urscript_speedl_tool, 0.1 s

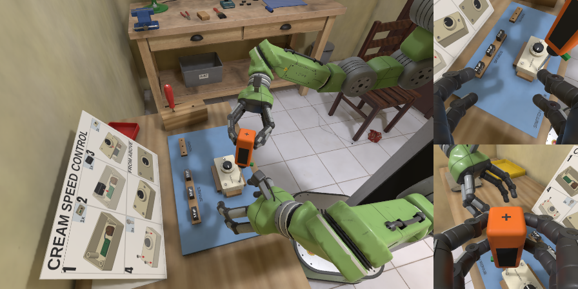R 69 405 353, -25 40 -88, -96 -1 27, 35, tips 19 -24 146, 18 27 146, -18 26 146, -18 -24 146. L 49 466 221, -44 71 55, 78 0 62, 76, tips 18 46 147, 18 -46 147, -18 -45 147, -18 45 147. Base. Camera 655, -1 77 64, 100 2 0

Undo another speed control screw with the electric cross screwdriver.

speedl(in_tool([0.108, 0.007, -0.051, 0.00, 0.00, 0.00]), a=5) # right
rq_move(214) # right
set_thumb([0.000, 0.000, 0.000]) # right
set_index([0.000, 0.000, 0.000]) # right
set_middle([0.000, 0.000, 0.000]) # right
set_ring([0.000, 0.000, 0.000]) # right
speedl(in_tool([0.000, 0.000, 0.000, 0.00, 0.00, 0.00]), a=5) # left
rq_move(103) # left
set_thumb([0.000, 0.000, 0.000]) # left
set_index([0.000, 0.000, 0.000]) # left
set_middle([0.000, 0.000, 0.000]) # left
set_ring([0.000, 0.000, 0.000]) # left
set_base([0.000, 0.000, 0.00])
